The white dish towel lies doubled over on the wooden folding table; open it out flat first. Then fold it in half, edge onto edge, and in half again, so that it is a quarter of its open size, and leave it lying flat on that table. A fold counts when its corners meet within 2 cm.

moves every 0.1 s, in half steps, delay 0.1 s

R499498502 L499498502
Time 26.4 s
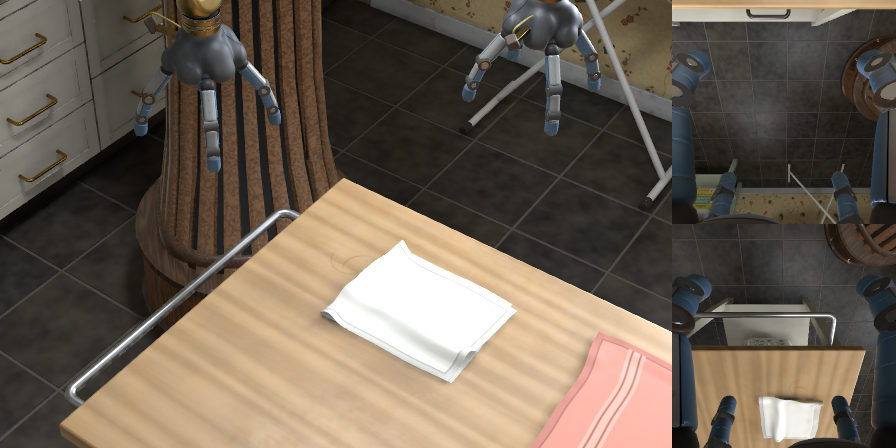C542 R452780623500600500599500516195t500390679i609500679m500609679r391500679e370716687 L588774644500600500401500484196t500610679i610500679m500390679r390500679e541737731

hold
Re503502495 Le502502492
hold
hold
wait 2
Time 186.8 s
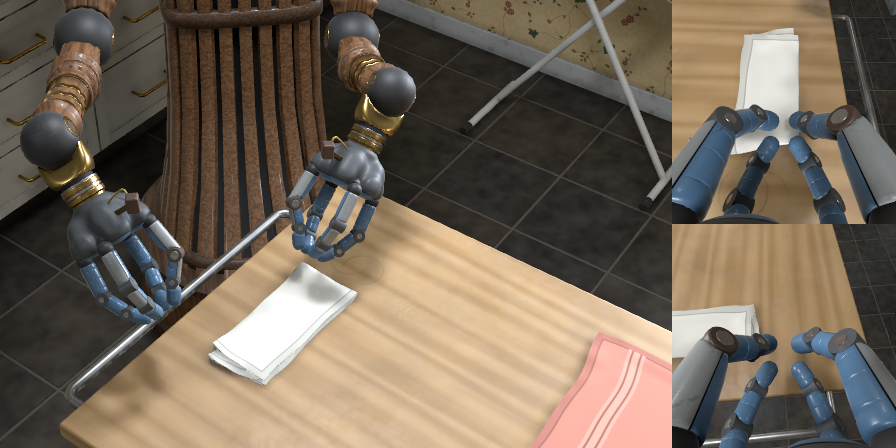C542 R439799537554570453416551479030t500476679i525500679m500526679r476500679e394771673 L496814585456567440415447503024t500522679i522500679m500478679r478500679e514802725

hold
hold
hold
R532512513503498504500 L503500504
R562528525507494508500 L503502506
R575536530508494511500 L503504506
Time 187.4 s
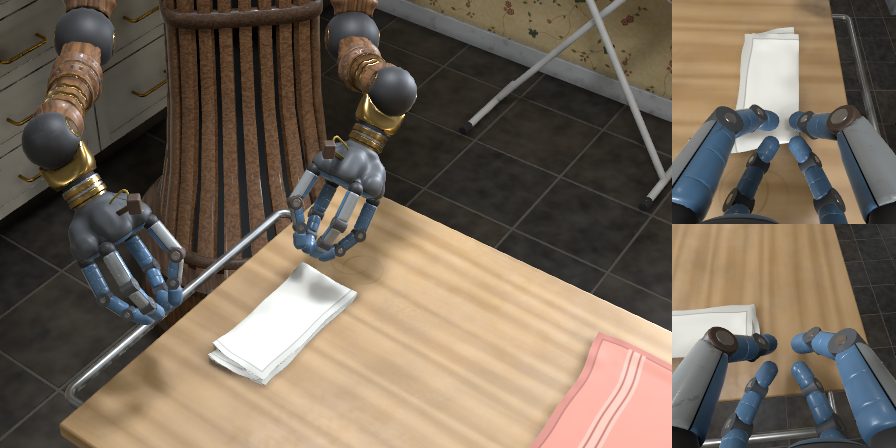C542 R442801537554570454416550479030t500476679i525500679m500526679r476500679e396771673 L496814585456567440415447503024t500522679i522500679m500478679r478500679e514802725

R573534529508494511500 L504504505
R571534528508494511500e530486491 L503502506
R568532526508494511500 L503502506
R562532525509496509500 L502502505
R554530523507496508500 L503504504
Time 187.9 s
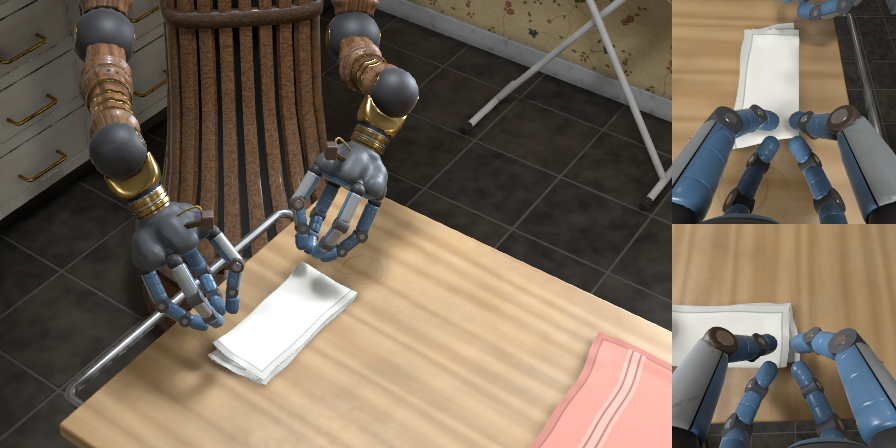C542 R461811545549579463413543477030t500476679i525500679m500526679r476500679e404771672 L497815586456567440415447503024t500522679i522500679m500478679r478500679e514802727

R532526516 L501506503
R516522509 L501506503
R506522506 L498506503
R503520506 L498506503
R503522506 L499508502
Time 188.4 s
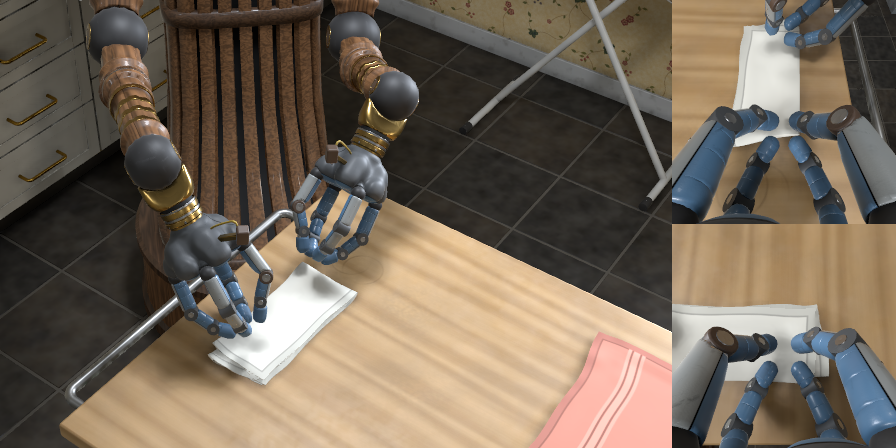C542 R470820548546582466412540477030t500476679i525500679m500526679r476500679e409771672 L498817587456567440415447503024t500522679i522500679m500478679r478500679e514803728

R504520505 L502508501
R503512504
hold
R500498504
hold
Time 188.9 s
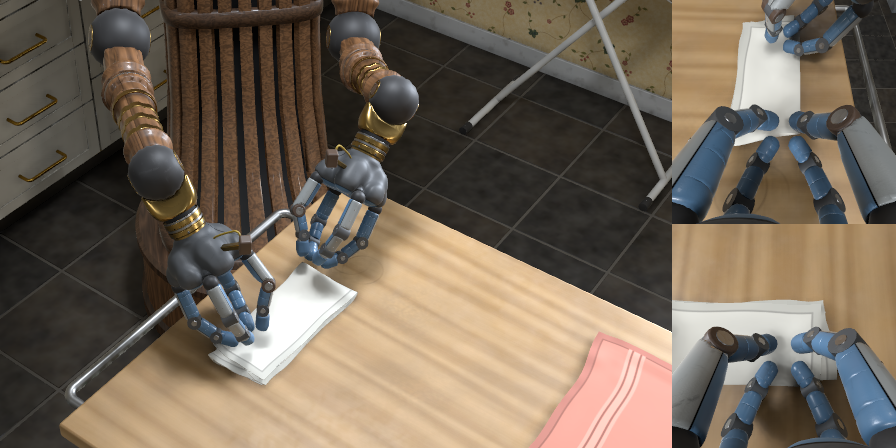C542 R470824548546582466412541477030t500476679i525500679m501525679r476500679e409771673 L498819586456567440415447503024t500522679i522500679m500478679r478500679e514803728

Rm499499499
hold
L499498502
R499496502
L499498502
Rm500501501
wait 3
R500498504 L497502498
L494504494498500499500
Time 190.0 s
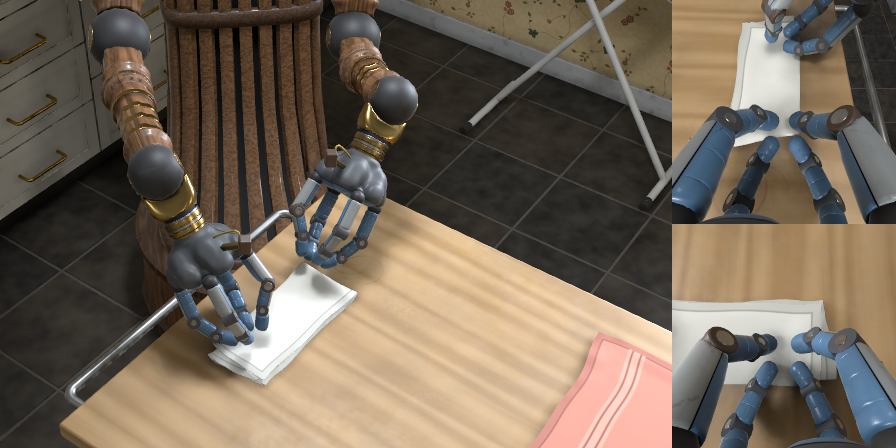C542 R470824548546582466412541477030t500476679i525500679m500525679r476500679e409772673 L497819586456567440415447503024t500522679i522500679m500478679r478500679e514803728

R499500502 L492504493
L492502493
L493500492
L493500492
L493500492
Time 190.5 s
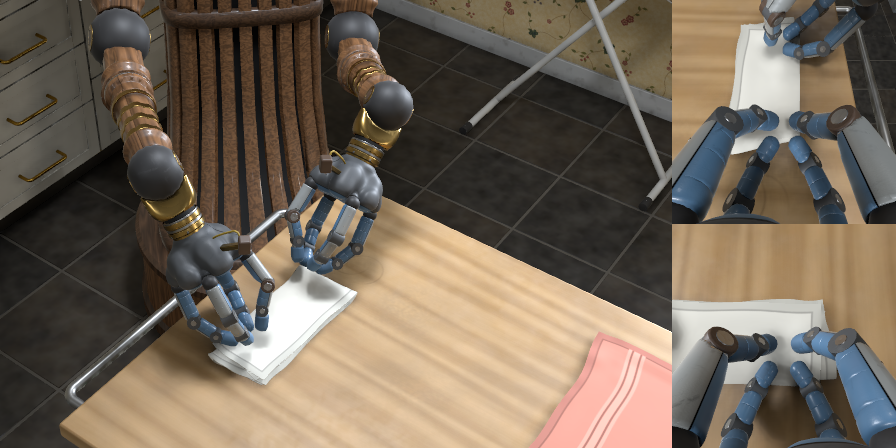C542 R470824548546582466412541477029t500476679i525500679m500524679r476500679e409772673 L495820584456567440415448503024t500522679i522500679m500478679r478500679e514802726

L493500492
L496504495
L497508498
L498510499
Rm500501500 L498510499
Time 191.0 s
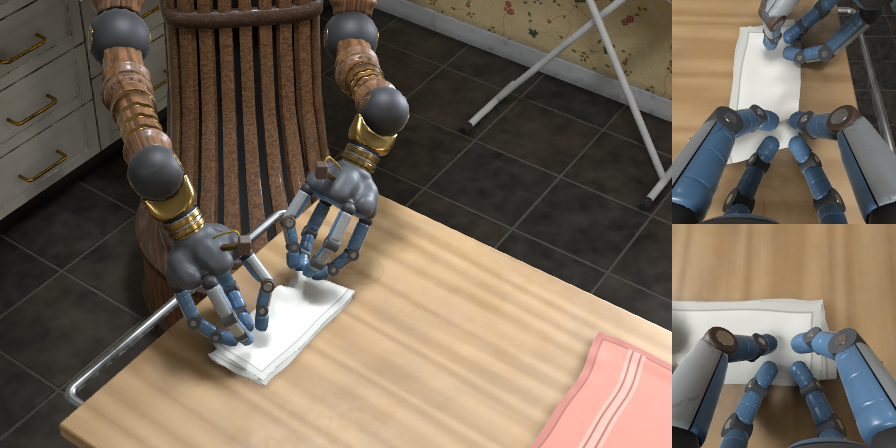C542 R470824548546582466412541477029t500476679i525500679m500524679r476500679e409772673 L494822582456567440415448503024t500522679i522500679m500478679r478500679e513801725

L500512500
L500512500
hold
Lm500499501
Lm499498501
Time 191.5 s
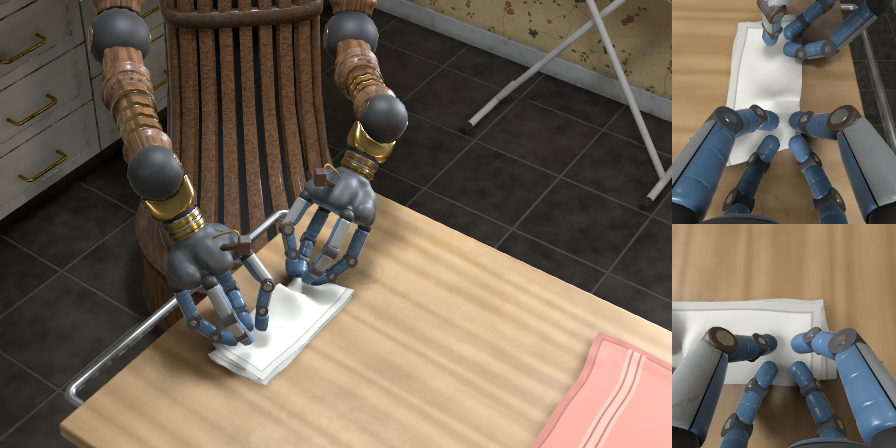C542 R470824548546582466412541477029t500476679i525500679m500524679r476500679e409772673 L493824581457567439415448503022t500522679i522500679m501480678r479501679e513801725

Lr498499501
L499502502m499497501
L497502501r498498501
L497504501
R499498502m500501501 L498504499m498496502
R497498498 Lm498495502
R496498495m500501501 Lm497495503
R496498495
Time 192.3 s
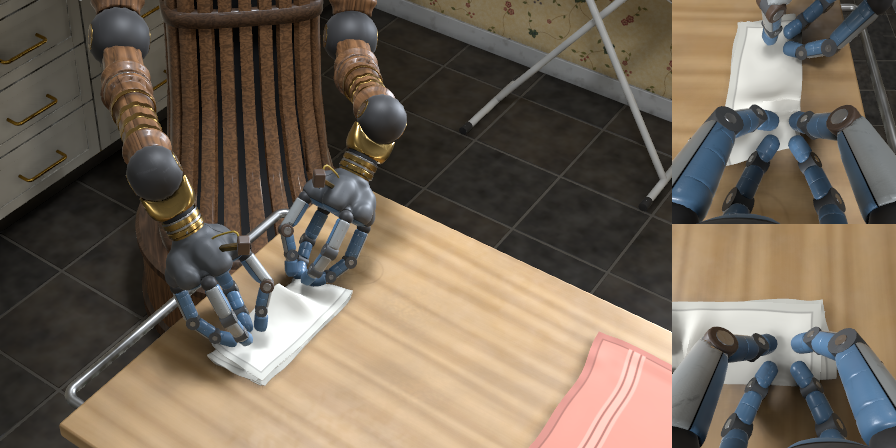C542 R470824548546582466412541477030t500476679i525500679m500525679r476500679e409771673 L493825581457567439415448503022t500522679i522500679m501480678r479500679e513801725

R497498498 Lm497494503r497498501
R495498497
R496498495 Lm496493503
R496498495m500502500
Lm496493503
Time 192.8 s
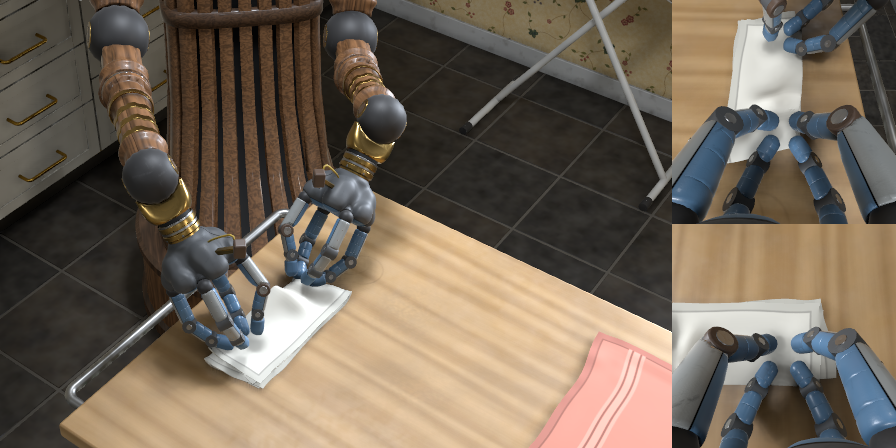C542 R468824546546582466412541477029t500476679i525500679m500524679r476500679e409769671 L493824580457567439415448503022t500522679i522500679m501480678r478500679e513801725

Lm496492503
Rm500502501
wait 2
R498498499 Lm496491504
R497498496
R496498495
R495498497 Lm496491504
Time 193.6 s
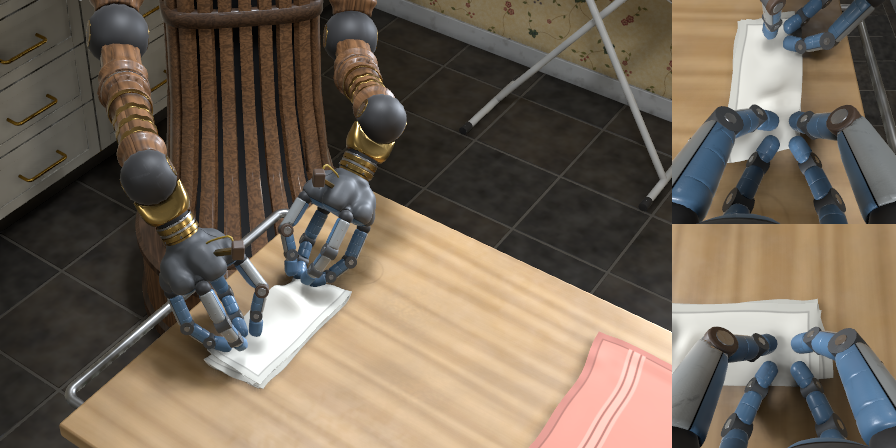C542 R468824545546582466412541477030t500476679i525500679m500525679r476500679e409768671 L493824580457567439415448504023t500522679i522500679m500479678r478500679e513801725

R493498496 Lr498499501
R496498495 Lm496490504
hold
R499498502
Lr499499501
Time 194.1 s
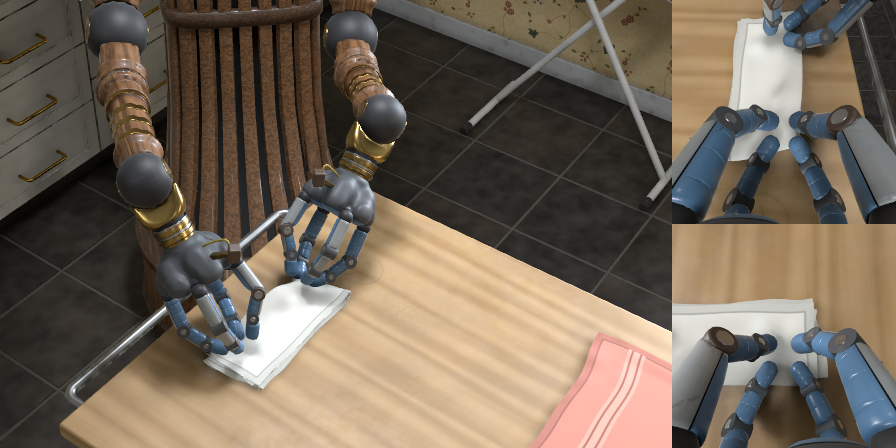C542 R467824543546582466412541477030t500476679i525500679m500525679r476500679e409766669 L493824580457567439415448504023t500522679i522500679m500479678r478500679e513801725

Rm500501501
L501504503
L501494503m496489505r499499501
L501480503
Rm500502501 L501472503m496491504r499500501
L501468503m498495502r500501500
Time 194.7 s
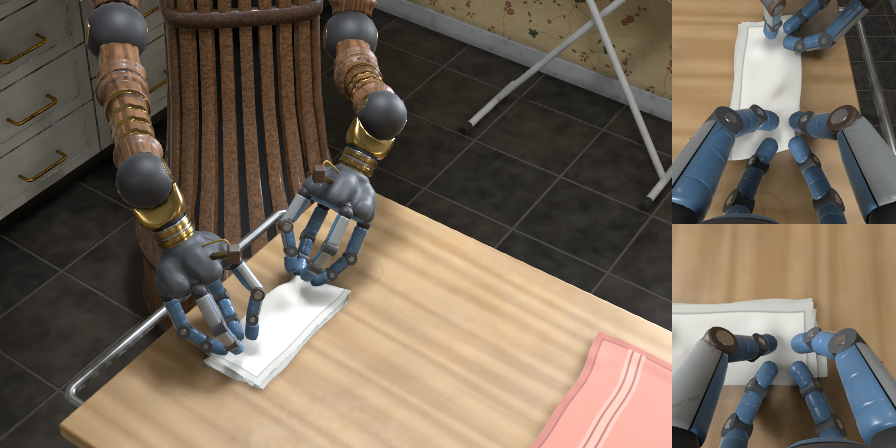C542 R467824543546582466412541477029t500476679i525500679m500524679r476500679e409766669 L493822581457567439415448503031t500522679i522500679m497472682r477499680e513801724

L501466503m502504498r501501499
R501496503 L503466504m504508496
R501488503 L512468511m503508496
R501476503 L522468522m502505498
R500470504m500500499 L527468529
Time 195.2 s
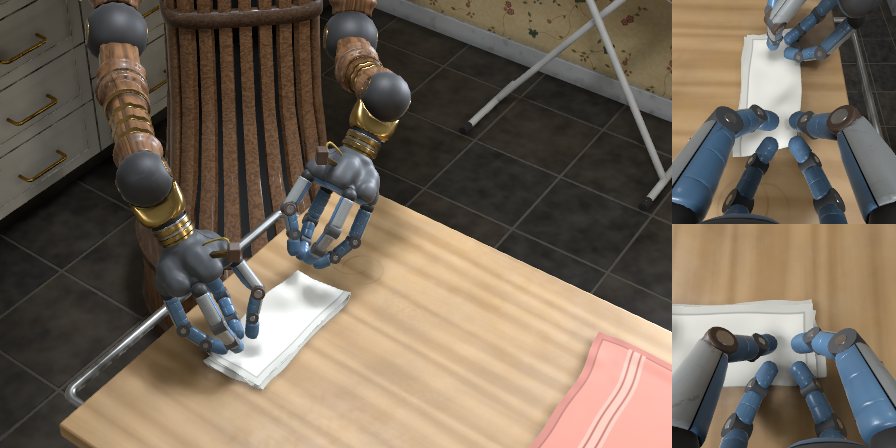C542 R467823543546582466412541477030t500476679i525500679m500526680r476500679e409766669 L495813582457567439415448503026t500522679i522500679m499477679r478500679e513800723

R498466503 L528468532
R485464506498500499500 L530472533
R471462507497500496500 L531476531
R449462509497502494500 L530480533499502502500
R432458511495504493500e456522512 L530482533498502503500
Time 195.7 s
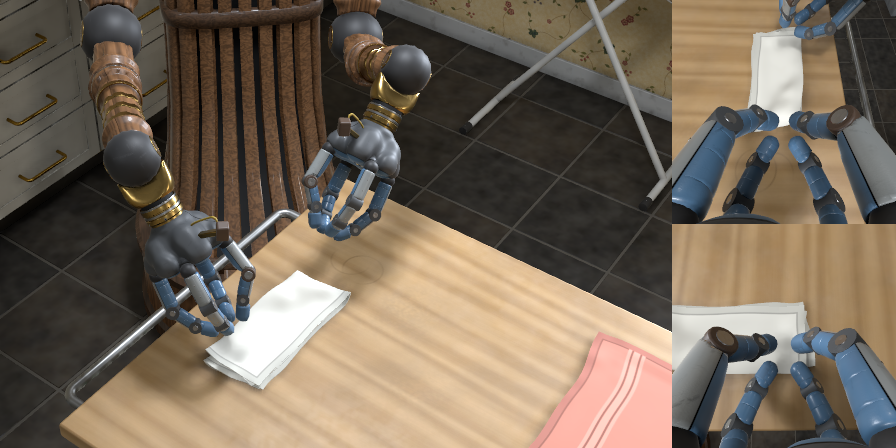C542 R462813544548580464412542477030t500476679i525500679m500525679r476500679e407768670 L503806590457566439415448504024t500522679i522500679m500478679r478500679e515802727

R427456512495504493500e455522516 L532484534496500503500
R427456512493504492500e460518514 L532484534496500503500
R428456510494504490500 L533484532
R428458510496506491500 L533486532498500503500
R428456510495504493500 L532486534
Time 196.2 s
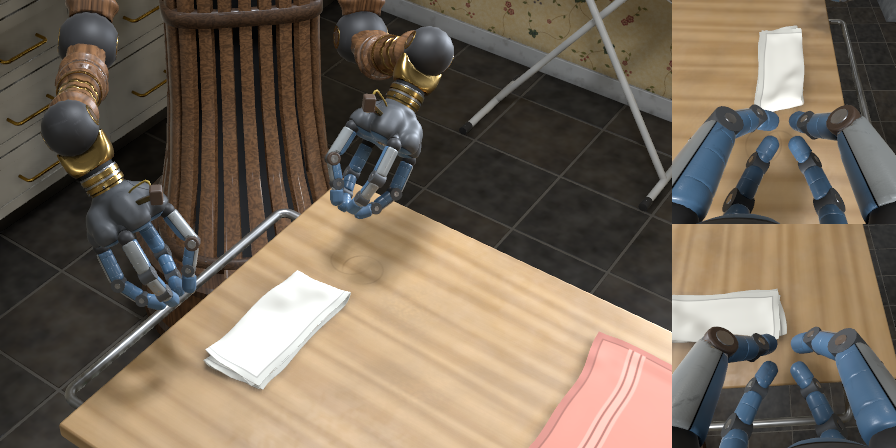C542 R442801546552574457414547478030t500476679i525500679m500525679r476500679e395776677 L512801599455564437416446505024t500522679i522500679m500478679r478500679e518805732

R434460512495504493500 L529484530498502503500
R459474507 L519490520
R487490502
R502498501 L500500500500500500500
L500500500
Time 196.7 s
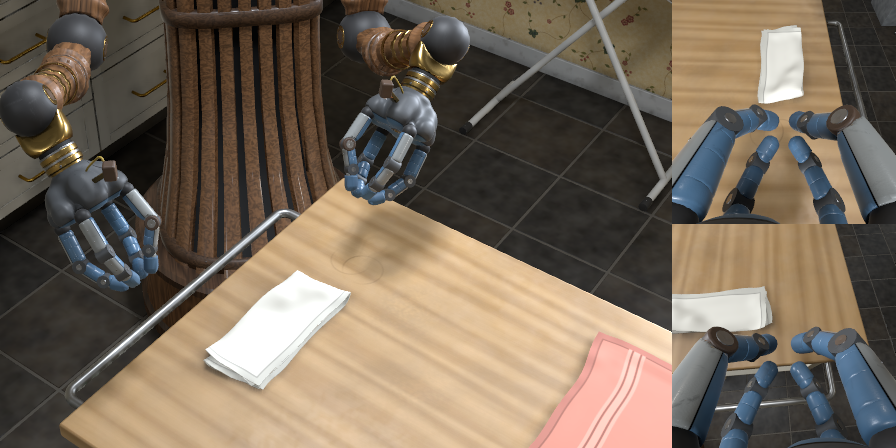C542 R430794548554571454416550479030t500476679i525500679m500525679r476500679e389778679 L517799604454562437417444506024t500522679i522500679m500478679r478500679e520806735

hold
hold
L500498504
R503496504
hold
hold
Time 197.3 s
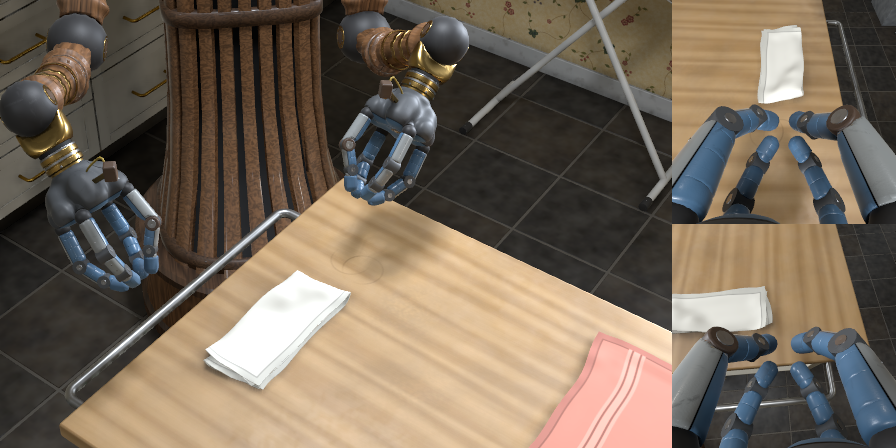C542 R430794548553571454416550479030t500476679i525500679m500525679r476500679e389778679 L517799604454562437417444506024t500522679i522500679m500478679r478500679e520807735

hold
R501498503
hold
hold
hold
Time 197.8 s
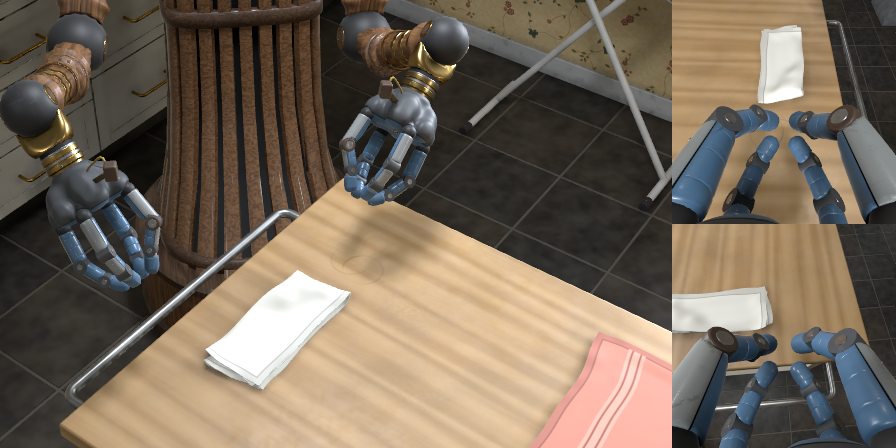C542 R430794548553571454416550479030t500476679i525500679m500525679r476500679e389778679 L517799604454562437417444506024t500522679i522500679m500478679r478500679e520807735

hold
hold
hold
hold
hold
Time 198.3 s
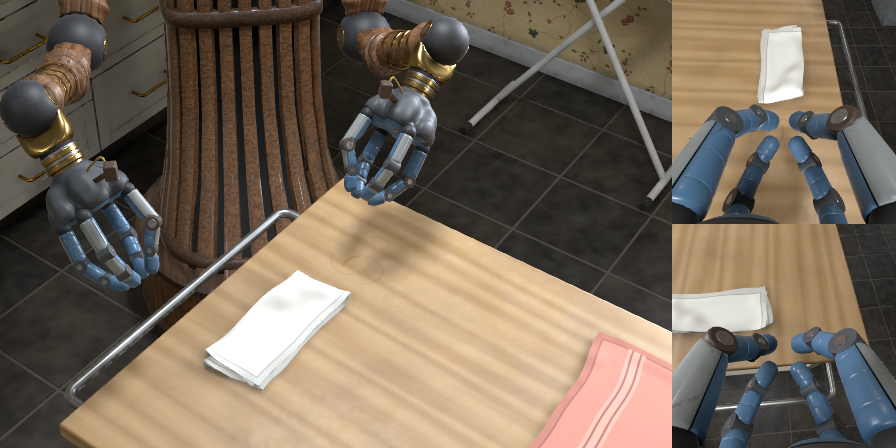C542 R430794548553571454416550479030t500476679i525500679m500525679r476500679e389778679 L517799604454562437417444506024t500522679i522500679m500478679r478500679e520807735

done
